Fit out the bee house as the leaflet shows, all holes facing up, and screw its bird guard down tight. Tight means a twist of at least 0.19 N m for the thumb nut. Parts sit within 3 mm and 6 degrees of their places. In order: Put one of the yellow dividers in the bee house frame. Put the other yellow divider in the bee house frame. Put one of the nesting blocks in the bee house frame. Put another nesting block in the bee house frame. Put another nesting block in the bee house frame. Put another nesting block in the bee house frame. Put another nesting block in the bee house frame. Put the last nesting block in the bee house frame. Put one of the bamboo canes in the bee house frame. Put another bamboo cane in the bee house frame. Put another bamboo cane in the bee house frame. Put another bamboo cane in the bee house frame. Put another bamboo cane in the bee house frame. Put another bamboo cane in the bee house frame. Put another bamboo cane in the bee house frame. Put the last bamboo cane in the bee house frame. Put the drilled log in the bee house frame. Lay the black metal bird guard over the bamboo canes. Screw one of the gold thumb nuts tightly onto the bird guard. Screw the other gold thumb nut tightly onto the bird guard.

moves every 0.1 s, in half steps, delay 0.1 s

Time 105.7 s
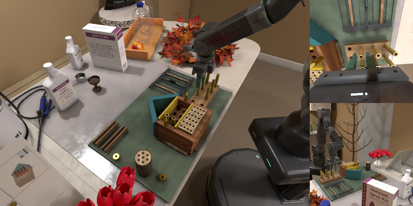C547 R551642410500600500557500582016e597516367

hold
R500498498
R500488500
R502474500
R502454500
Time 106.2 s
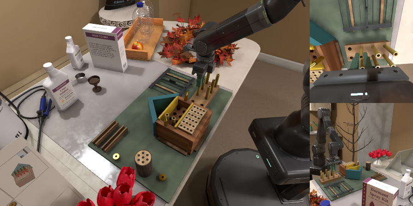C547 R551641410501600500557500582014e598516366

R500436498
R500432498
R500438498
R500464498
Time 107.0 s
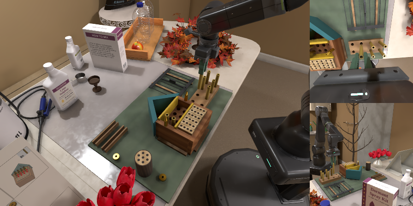C547 R551624410500600500557500582014e608512361

R492432490
R479410471
R462408451
R445430428
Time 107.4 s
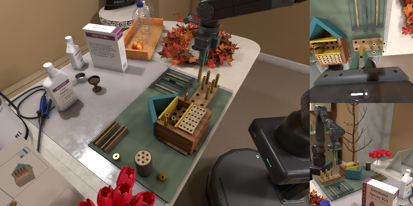C547 R547610406500600500557500582014e613510357

R431458411
R423482401
R422498397
R422514399
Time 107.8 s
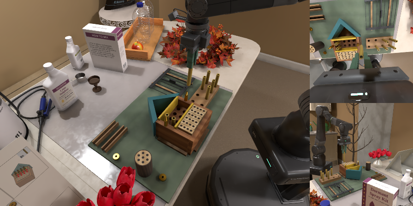C547 R532601387501600501557499582014e612510353

R427528405
R445554428
R466576455
R485582479
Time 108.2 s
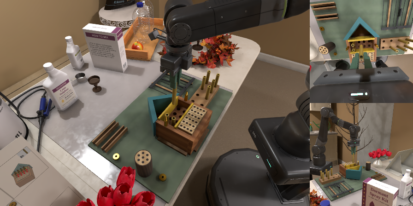C547 R518610370501600500557499582014e601513349

R498574494
R502552500500500502500
R502532500
hold
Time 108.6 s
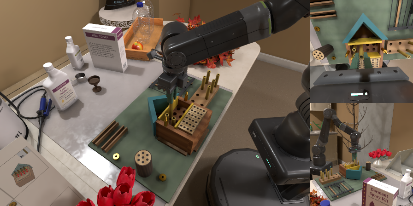C547 R516624368500600500557500582014e593516349

hold
hold
R504500500
hold
R502504500
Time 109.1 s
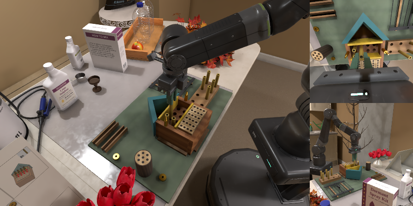C547 R516625368500600500557500582014e592516349

R502508502
R502510502
R502514500
R502528500
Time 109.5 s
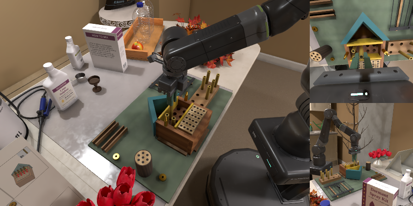C547 R516627369500600500557500582014e591517349

R500540500
R500544500
R502540498
R502528498
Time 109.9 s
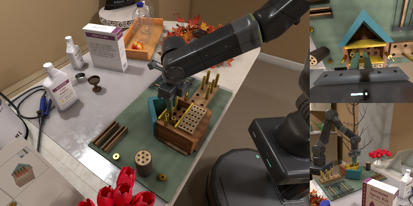C547 R516635369500600500557500582014e586519349

R502516500
R504506500
hold
hold
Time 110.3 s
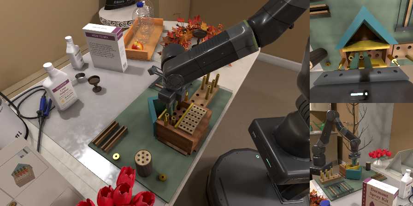C547 R516639368500600500557500582014e584520349

hold
R502500500500500500514
R502500500500500500507
hold
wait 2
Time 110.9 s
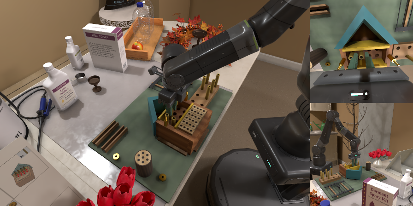C547 R516639368500600500557500582028e584520349

hold
hold
hold
R502492500
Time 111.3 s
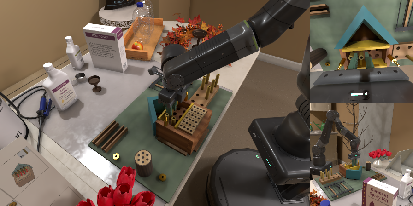C547 R516639368500600500557500582021e584520349

R502480500
R504458502500500500509
R508434504
R525430519
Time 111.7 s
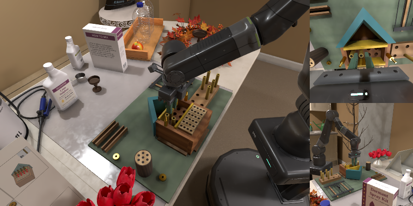C547 R516635369500600500557500582021e587519349

R551442540
R574464559
R586482569
R589494573
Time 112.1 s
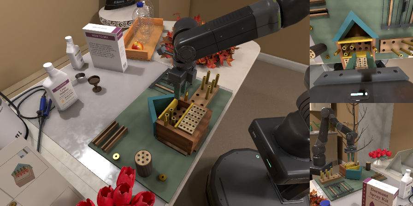C547 R526623376500600500557500582030e600513351

R591498575
R591502575
R591508573
R580518565
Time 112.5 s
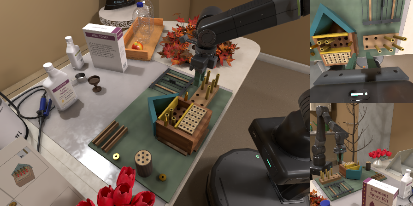C547 R549622394500600500557501582030e614510355

R562528550
R541538529
R518546513
R504544502
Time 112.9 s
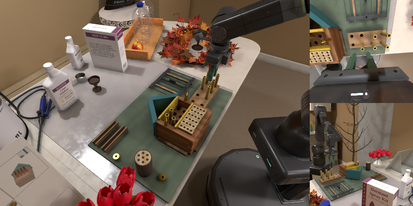C547 R560628403500600500557500582030e614510357

R500532498
R500518498
hold
hold
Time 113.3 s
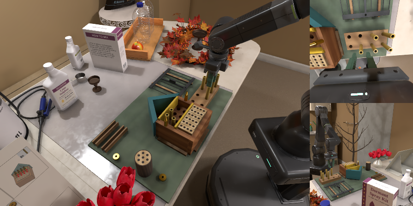C547 R561635403500600500557500582030e609511360

hold
R500512498
R498526498
R498532500
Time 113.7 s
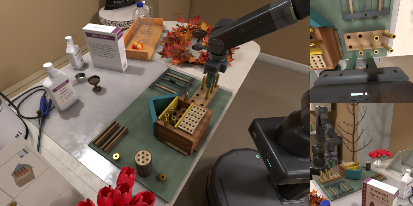C547 R561637403500600500557500582030e609511360

R500528500
hold
R502504498
hold
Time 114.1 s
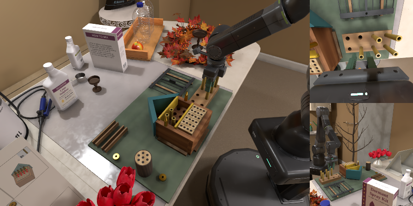C547 R560642403500600500557500582030e604513362

R500498500500500500478
R500498500
hold
hold
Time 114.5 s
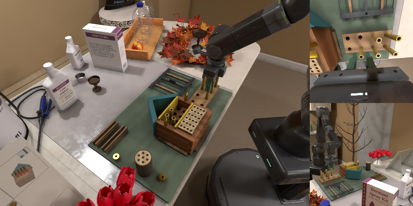C547 R560642404500600500557500582014e604513362

hold
hold
R500494498
R500484498
R502466498
